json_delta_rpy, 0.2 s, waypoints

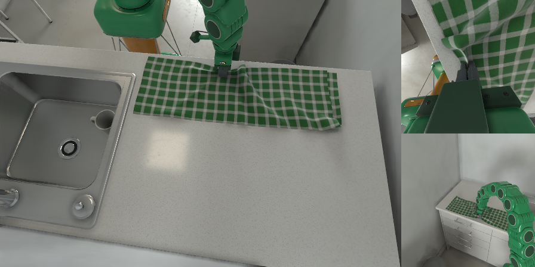R 475 -390 925, 1 1 -100, 0 -100 -1, 7. Camera 491 -854 1564, -9 34 -93, 99 13 -5

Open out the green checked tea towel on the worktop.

{"arm": {"position": {"x": 0.0, "y": -0.1, "z": -2.3}, "rotation": {"roll": -0.1, "pitch": 0.0, "yaw": 0.0}, "grip": 0.03}}
